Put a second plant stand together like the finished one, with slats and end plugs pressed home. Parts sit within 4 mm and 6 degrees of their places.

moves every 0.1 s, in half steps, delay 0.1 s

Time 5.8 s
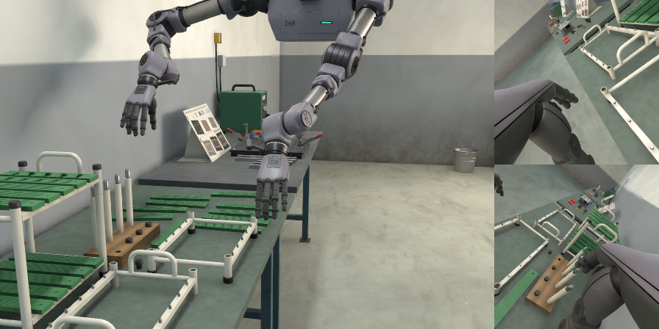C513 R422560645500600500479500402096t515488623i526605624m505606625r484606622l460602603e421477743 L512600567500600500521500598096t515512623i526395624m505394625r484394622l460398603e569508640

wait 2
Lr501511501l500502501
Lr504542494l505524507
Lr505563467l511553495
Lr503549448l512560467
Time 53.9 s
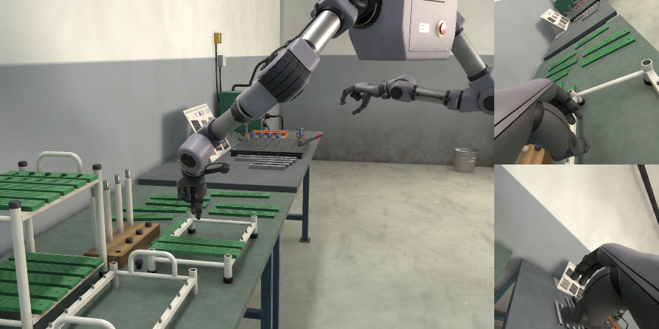C513 R599553747450578539433437540043t515518624i523576625m505576625r489540566l473538559e701538667 L466613596498600501512501401030t515475625i522431625m505431625r489460566l473462560e519513536

L525502464501538498500
L526504464501538498500
L523504470500534500500
L512500483
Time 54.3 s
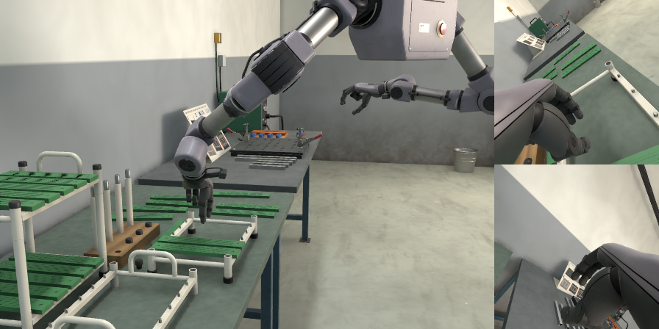C513 R599553747451578539433437540043t515518624i523576625m505576625r489540566l473538559e701538667 L472613589499600502484502401030t515475625i522431625m505431625r489460566l473462560e517510536

L504500493499506497500
hold
hold
L489504515500484500500t500502500i500498500m500497500
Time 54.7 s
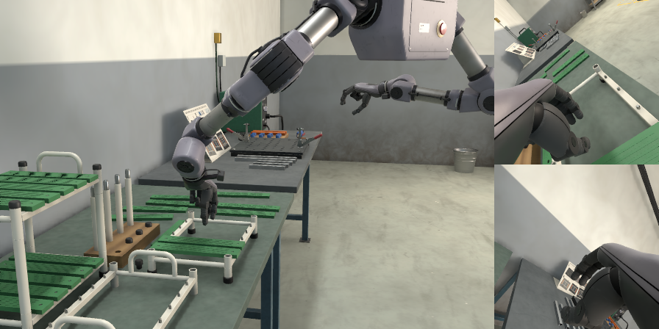C513 R599553747451578539433437540043t515518624i523576625m505576625r489540566l473538559e701538667 L473613588500600502479502402030t515475625i522431625m505431625r489460566l473462560e516510536

L478506529500468500500t500506500i501494500m500494500
L474508536500462500500t500509500i501491500m500491500
L472508535500462500500t500508500i501492500m500492500
L472508535499460502500
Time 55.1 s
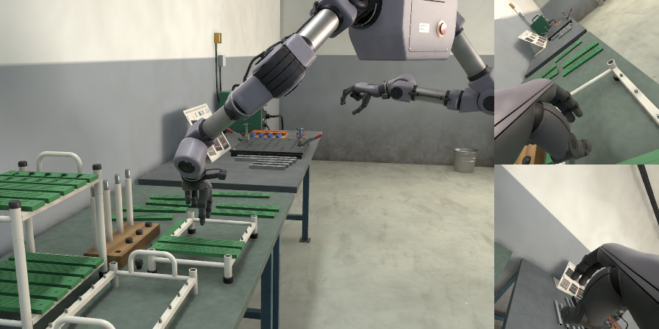C513 R599553747451578539433437540043t515518624i523576625m505576625r489540566l473538559e701538667 L468615593500600502500502400044t515482625i523424625m505424625r489460566l473462560e519515538

L474508536499460502500
L474508536500460500500
L474508536500462500500
L473506537499460502500
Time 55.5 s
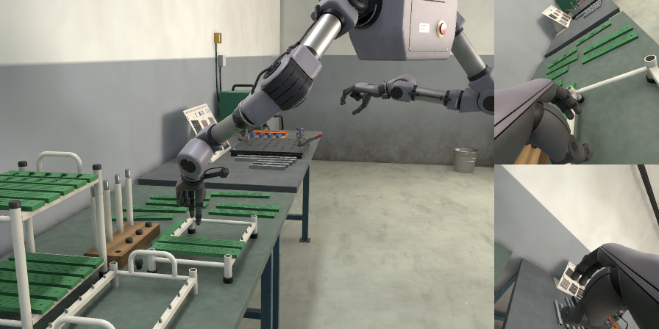C513 R599553747451578539433437540043t515518624i523576625m505576625r489540566l473538559e701538667 L463616601500600501529501404050t515485625i523421625m505420625r489460566l473462560e524523541

L474508536499460502500
L474508534499462502500
L472508535499462502500
L472508535499460502500
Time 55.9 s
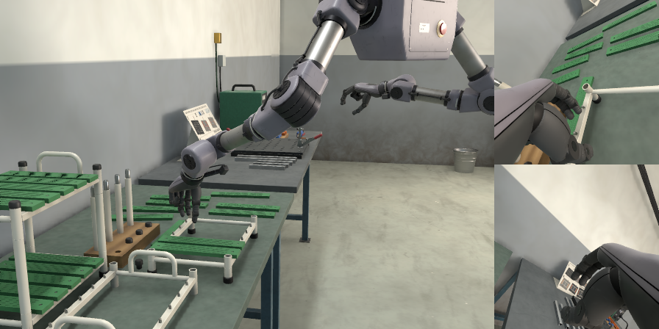C513 R599553747451578539433437540043t515518624i523576625m505576625r489540566l473538559e701538667 L457618608500600501554501416050t515485625i523421625m505420625r489460566l473462560e530534548

L472510535500460500500
L474510534500460500500
L474508534497462501500
L474508534497462501500
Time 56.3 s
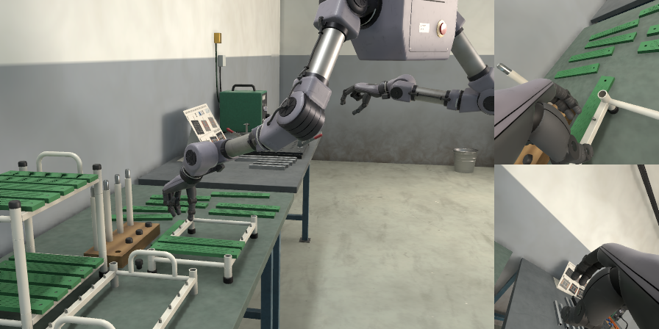C513 R599553747451578539433437540043t515518624i523576625m505576625r489540566l473538559e701538667 L451619615500600501576501435050t515485625i523421625m505420625r489460566l473462560e534543560

L472508535499460502500
L472510533497460501500
L474510534498462499500
L477514530498462499500
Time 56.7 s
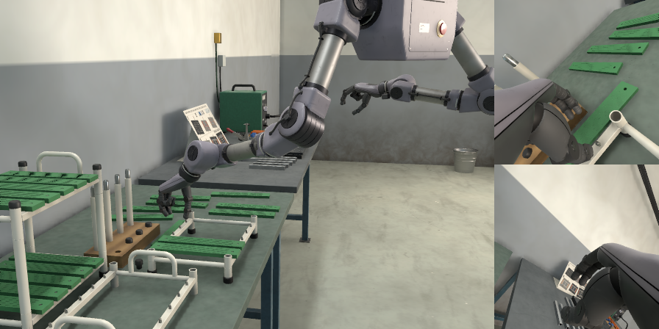C513 R599553747451578539433437540043t515518624i523576625m505576625r489540566l473538559e701538667 L445621623500600500591500459050t515485625i523421625m505420625r489460566l473462560e534548574

L480520523497466501500
L488532517499480502500
L492538510
L497528503
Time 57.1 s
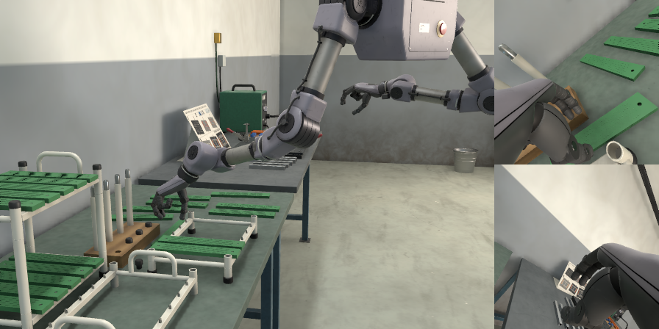C513 R599553747451578539433437540043t515518624i523576625m505576625r489540566l473538559e701538667 L442626627500600500597500477050t515485625i523421625m505420625r489460566l473462560e533551585

hold
hold
hold
L499516502500498500500
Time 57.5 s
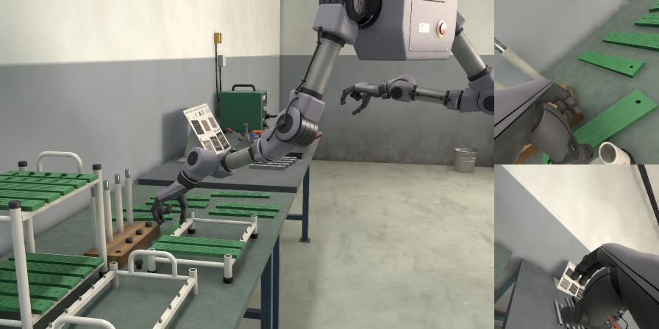C513 R599553747451578539433437540043t515518624i523576625m505576625r489540566l473538559e701538667 L442629628499600500597501477050t515485625i523421625m505420625r489460566l473462560e533551586

L499530504
L501534504
L504536501
L509542499m500491504
